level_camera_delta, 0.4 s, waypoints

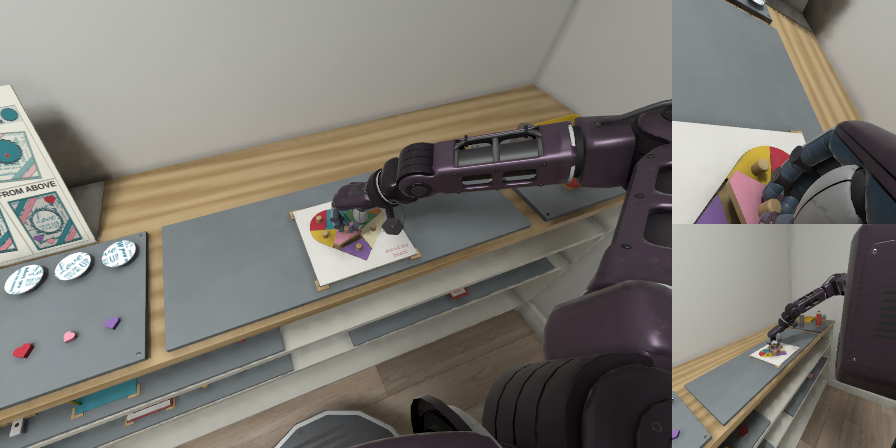R 22 474 362, -3 100 1, -91 -3 42, 4, tips 13 31 104, 20 49 105, 5 45 105, -9 35 48, -19 34 44. Base. Head -22 52. Camera 530, 0 79 61, 100 0 0

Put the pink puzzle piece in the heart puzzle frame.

R500507500500500500496t500507498i499495499m500497499r499500499l500500500 B500501500
